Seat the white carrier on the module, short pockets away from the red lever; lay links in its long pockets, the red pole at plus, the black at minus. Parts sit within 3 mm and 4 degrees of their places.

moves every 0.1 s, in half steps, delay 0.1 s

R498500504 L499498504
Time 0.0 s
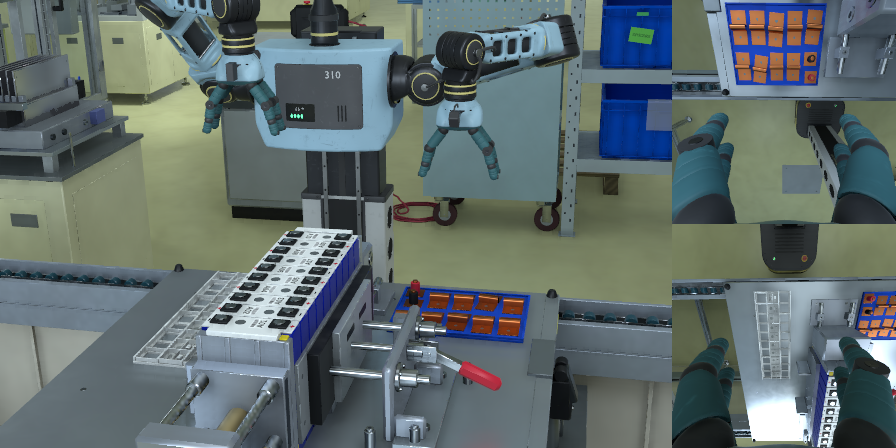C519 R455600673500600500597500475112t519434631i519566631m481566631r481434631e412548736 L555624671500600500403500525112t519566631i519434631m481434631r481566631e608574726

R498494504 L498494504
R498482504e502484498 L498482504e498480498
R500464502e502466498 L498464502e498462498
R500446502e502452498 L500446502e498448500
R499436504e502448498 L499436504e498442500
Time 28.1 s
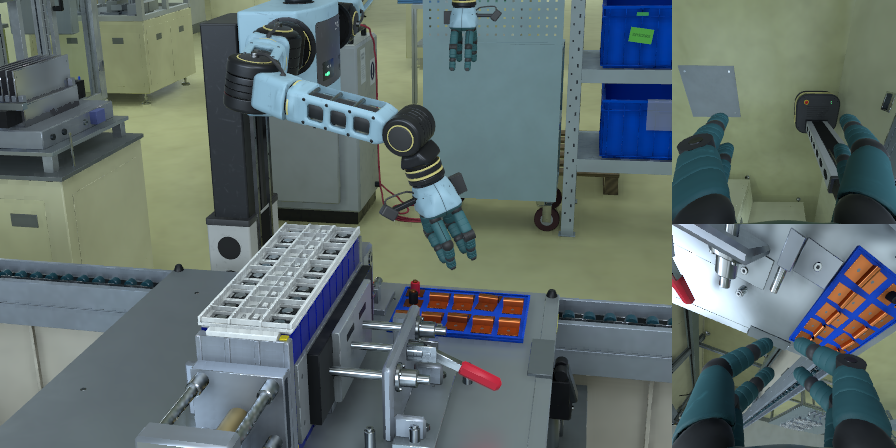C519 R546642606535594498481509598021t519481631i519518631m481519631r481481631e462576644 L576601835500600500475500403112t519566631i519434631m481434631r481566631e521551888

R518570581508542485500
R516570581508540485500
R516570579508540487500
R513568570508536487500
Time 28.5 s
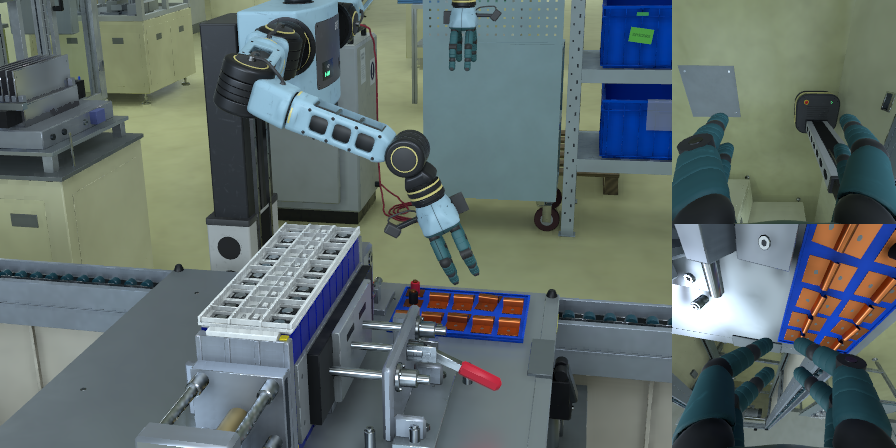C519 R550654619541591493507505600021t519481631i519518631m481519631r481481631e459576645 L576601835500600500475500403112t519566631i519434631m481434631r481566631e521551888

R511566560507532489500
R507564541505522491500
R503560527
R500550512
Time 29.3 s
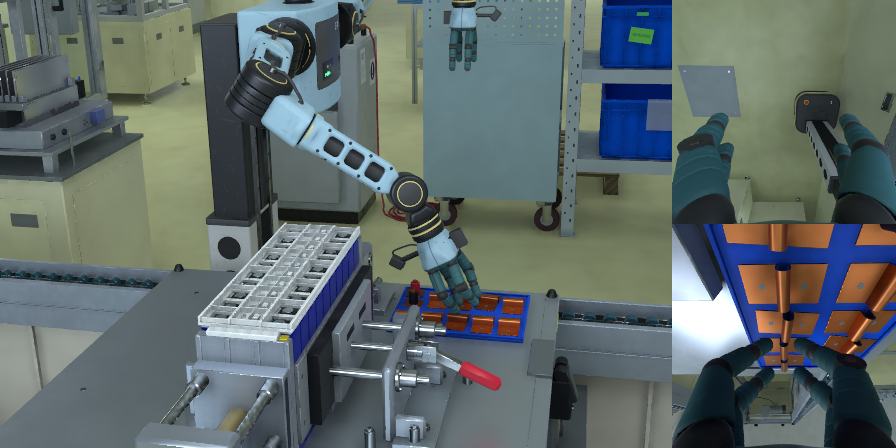C519 R553672629545588488525500597021t519481631i519518631m481519631r481481631e465580645 L576601835500600500475500403112t519566631i519434631m481434631r481566631e521551888

hold
hold
R499502504500510500500
R501508506500516500500
R501516506500516500500
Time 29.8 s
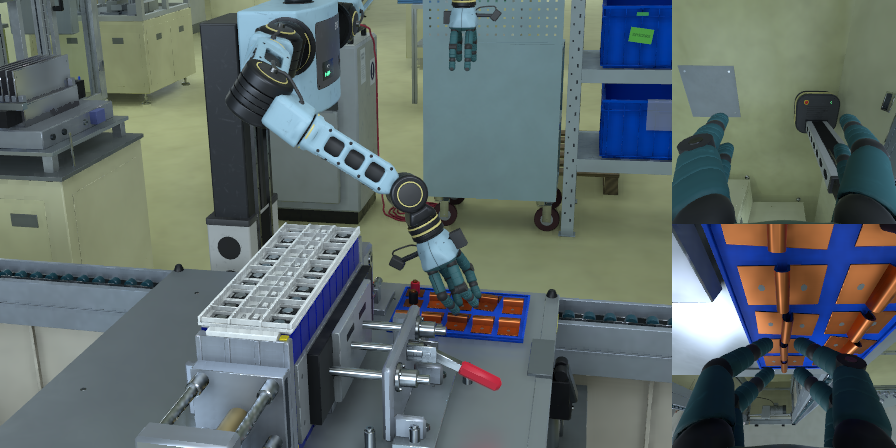C519 R553673630545588488526500597021t519481631i519518631m481519631r481481631e465580645 L576601835500600500475500403112t519566631i519434631m481434631r481566631e521551888

R499520504
R500520502
R498516502
hold
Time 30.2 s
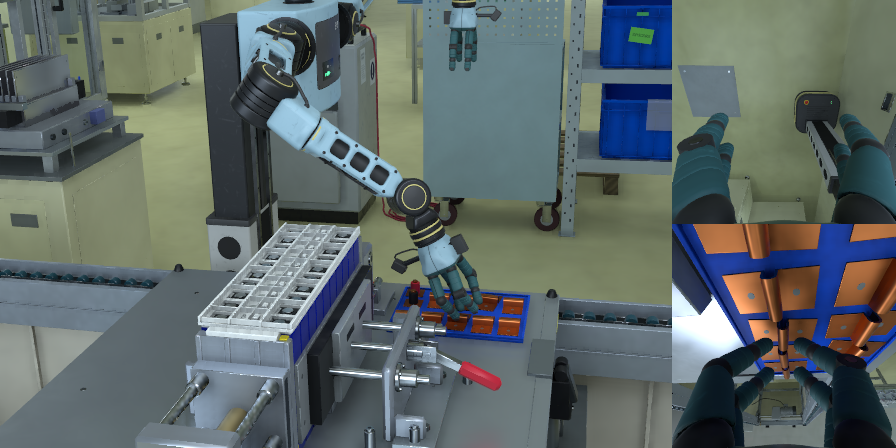C519 R553676630544588485533500594021t519481631i519518631m481519631r481481631e467581645 L576601835500600500475500403112t519566631i519434631m481434631r481566631e521551888

hold
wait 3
R500500500
hold
R498500500
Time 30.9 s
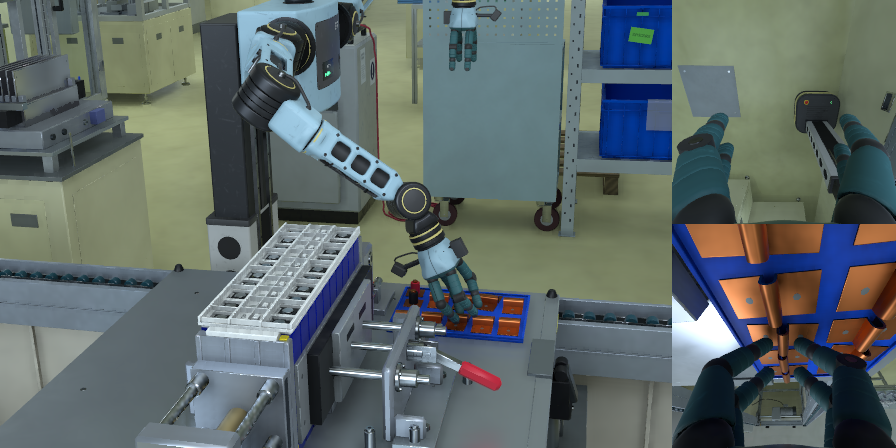C519 R553677630544588484533500594021t519481631i519518631m481519631r481481631e468582645 L576601835500600500475500403112t519566631i519434631m481434631r481566631e521551888

hold
hold
Rt500504500i500496500m500495500r500504500
hold
Rt500504500i500496500r500505500
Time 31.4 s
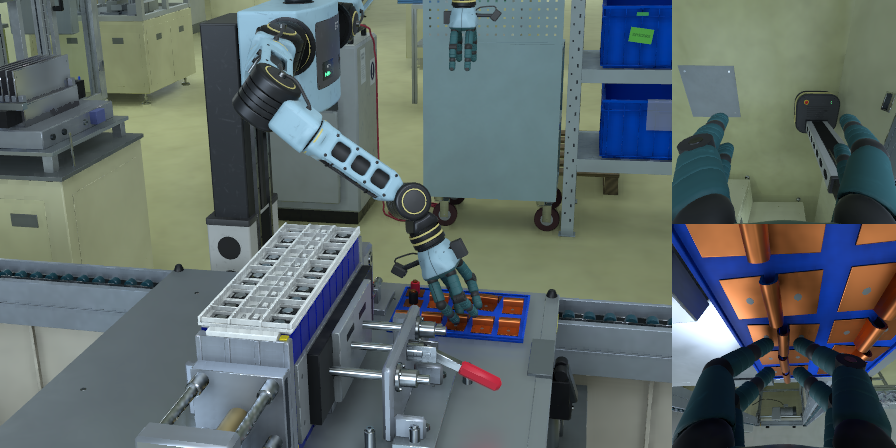C519 R553677630544588485533500594017t519483631i519517631m481517631r481483631e468582645 L576601835500600500475500403112t519566631i519434631m481434631r481566631e521551888

Rt500504500i500496500m500495500r500505500
Rt500504500i500496500m500495500r500504500
Rt500504500i500496500m500495500r500505500
Rt500499500i500501500m500495500r500505500
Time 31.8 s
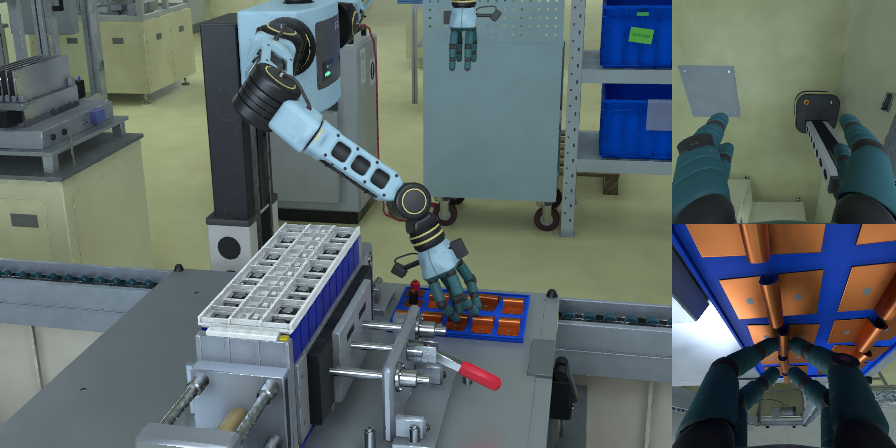C519 R553677630544588485533500594009t519487631i519513631m481511631r481488631e468582645 L576601835500600500475500403112t519566631i519434631m481434631r481566631e521551888

Rt500499500i500501500m500495500
Rm500495500r500505500
Rr500505500
Rt500504499i500494498m500496498r500504498
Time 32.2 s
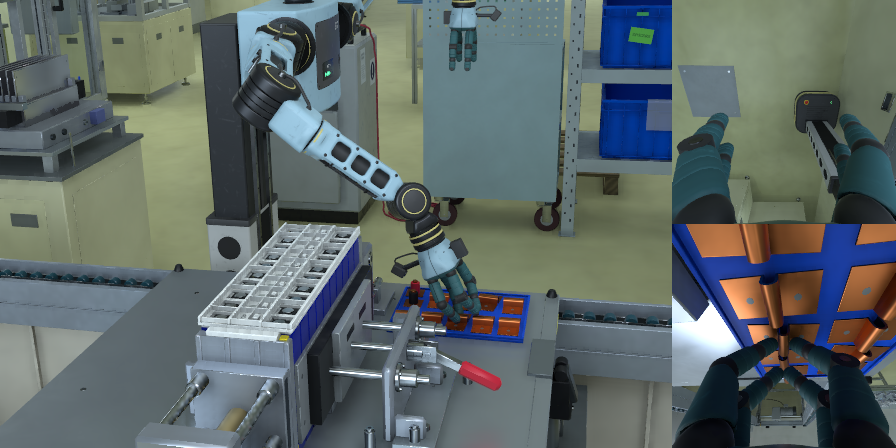C519 R553677630544588485533500594011t519486631i519514631m481506631r481492631e468582645 L576601835500600500475500403112t519566631i519434631m481434631r481566631e521551888

Rt500507497i500489496m500491495r500509495
Rt500501500i500499500m500498499r500502499
Rt500502499i500496498m500494498r500506498
Rt500505498i500491496m500489496r500511496
Rt500508497i500487495m500486494r500514494
Ri500488495m500486493
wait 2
R500494502
R500490500
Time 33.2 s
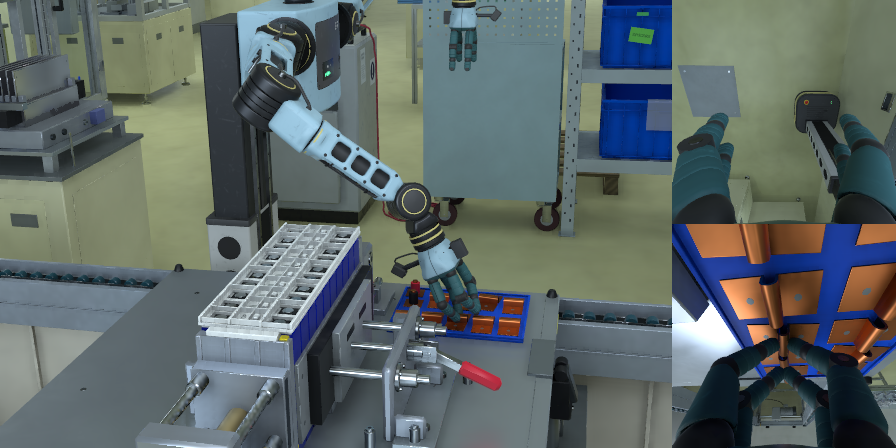C519 R553677630544588485533500594006t519488630i519511630m481505631r481494631e468582645 L576601835500600500475500403112t519566631i519434631m481434631r481566631e521551888

R498482502
R496472501
R496450501
R496428501
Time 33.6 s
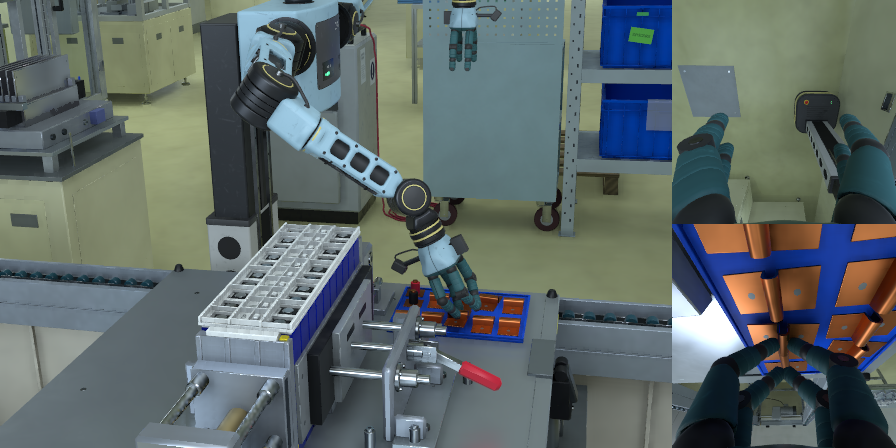C519 R553675630544588484533500594006t519488630i519511630m481505631r481494631e467581645 L576601835500600500475500403112t519566631i519434631m481434631r481566631e521551888

R484400496
R471382490
R450376482500498500500
R433382473
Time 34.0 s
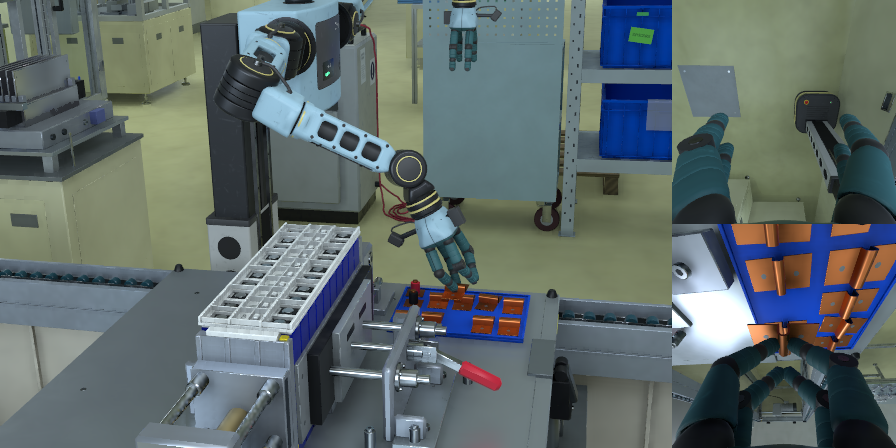C519 R551660629544588484533501594006t519488630i519511630m481505631r481494631e458577645 L576601835500600500475500403112t519566631i519434631m481434631r481566631e521551888

R417394467502496500500e404482528
R408402462e405490536
R402408459502496500500e410496541
R399412457
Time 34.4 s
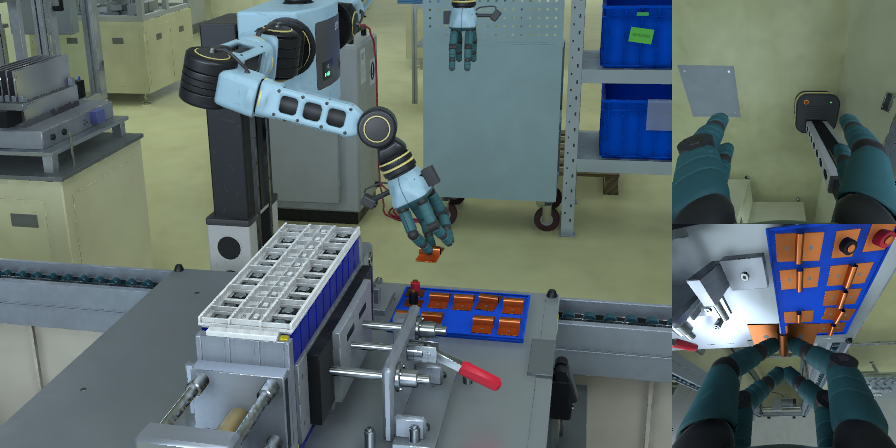C519 R538640624544588485532500595006t519489630i519511630m481505631r481494631e441573650 L576601835500600500475500403112t519566631i519434631m481434631r481566631e521551888

R397418451500496500500
R394424446
R393438436500496502500
R392450428e462508529
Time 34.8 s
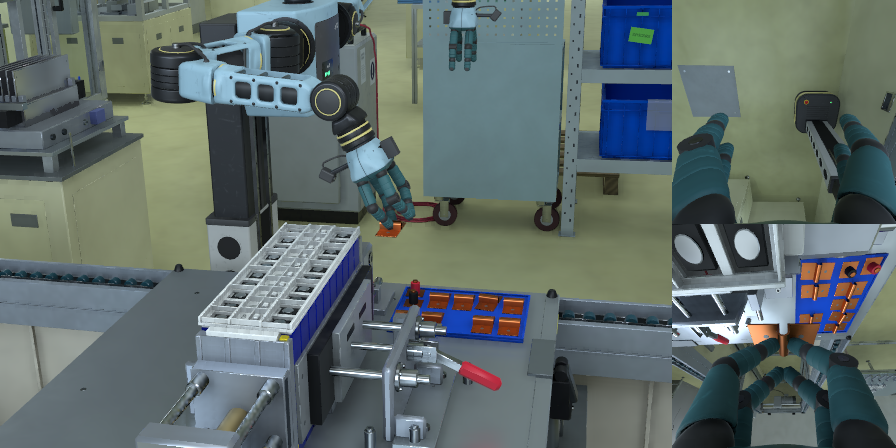C519 R521626615545588486530500596006t519489630i519511630m481505631r481494631e427573657 L576601835500600500475500403112t519566631i519434631m481434631r481566631e521551888

R392468418500496500500e475512521
R392482412e487510510
R393494408500498500500e498508502
R393498406500498502500e507506495
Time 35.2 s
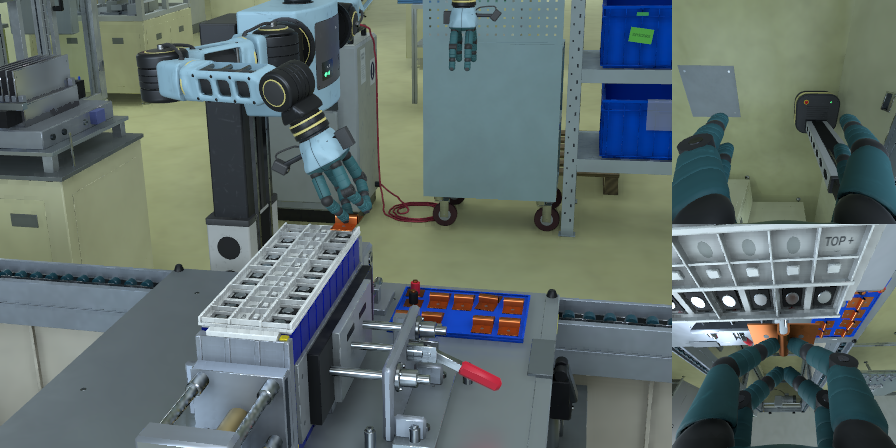C519 R503619602545588487527500596006t519489630i519511630m481505631r481494631e422574662 L576601835500600500475500403112t519566631i519434631m481434631r481566631e521551888

R393500406e516506488
R395500408498498502500e527504475
R402500413e534504474
R411502422498498500500
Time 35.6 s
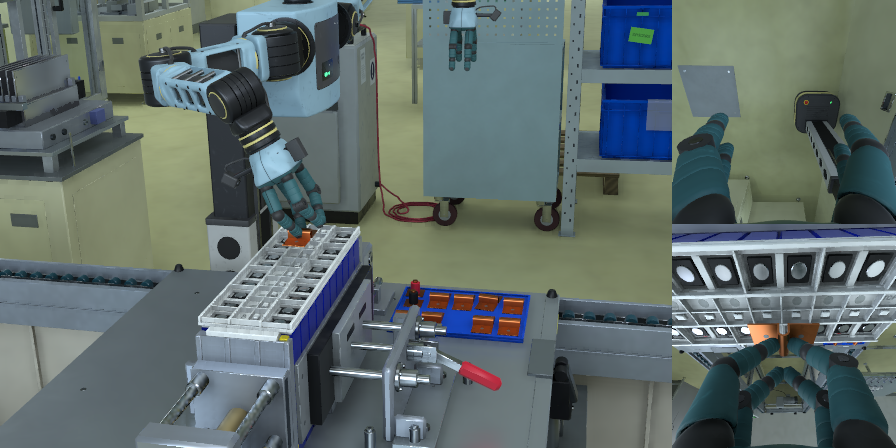C519 R485619585545588488526500597006t519489630i519511630m481505631r481494631e425575660 L576601834500600500475500403112t519566631i519434631m481434631r481566631e521551888

R427508436
R444516451
R466524469
R482526486
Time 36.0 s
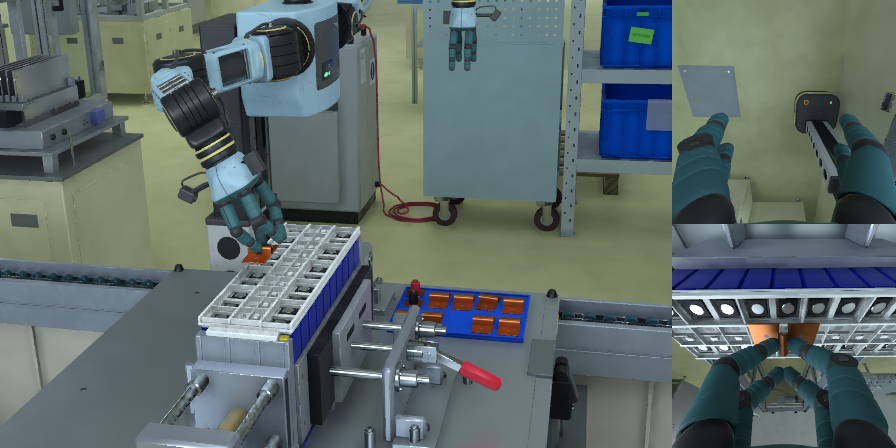C519 R471621573546588489524499597006t519489630i519511630m481505631r481494631e432575654 L576601834500600500475500403112t519566631i519434631m481434631r481566631e521551888

R492518497
R496508501
hold
R498498502500500502500
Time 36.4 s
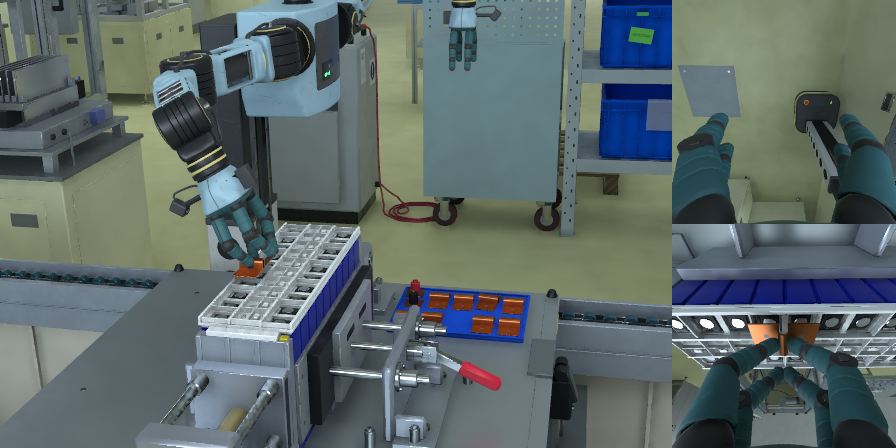C519 R469625571546588488525500597006t519489630i519511630m481505631r481494631e434576653 L576601834500600500475500403112t519566631i519434631m481434631r481566631e521551888

hold
hold
R499502504
R501506506
